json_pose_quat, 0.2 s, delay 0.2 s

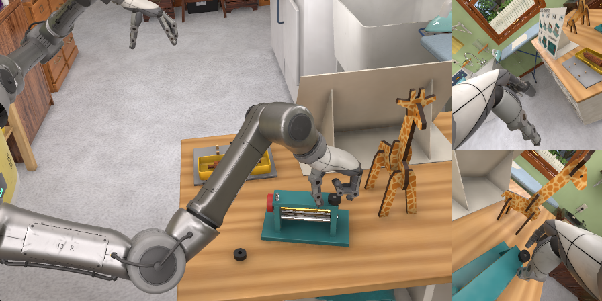R 816 -169 109, -2 1 -100, 100 0 -2, 32, tips 13 18 134, 16 84 135, 7 47 80, -11 43 71. L 490 464 266, 0 0 -100, -100 0 0, 104, tips 9 10 133, 25 -112 135, 6 -113 135, -11 -113 131. Camera 510 -903 758, 10 83 -55, 98 -17 -8
{"right": {"position": [0.816, -0.169, 0.109], "rotation": [0.010, -0.709, -0.706, 0.001], "gripper": 0.032, "thumb": [0.013, 0.018, 0.134], "index": [0.016, 0.084, 0.135], "middle": [0.007, 0.047, 0.080], "ring": [-0.011, 0.043, 0.071]}, "left": {"position": [0.490, 0.464, 0.266], "rotation": [0.002, 0.707, -0.707, 0.000], "gripper": 0.104, "thumb": [0.009, 0.010, 0.133], "index": [0.025, -0.112, 0.135], "middle": [0.006, -0.113, 0.135], "ring": [-0.011, -0.113, 0.131]}}

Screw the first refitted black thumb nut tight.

{"right": {"rotation": [0.011, -0.709, -0.705, 0.002], "gripper": 0.021, "thumb": [0.015, 0.025, 0.134], "index": [0.016, 0.076, 0.135]}}
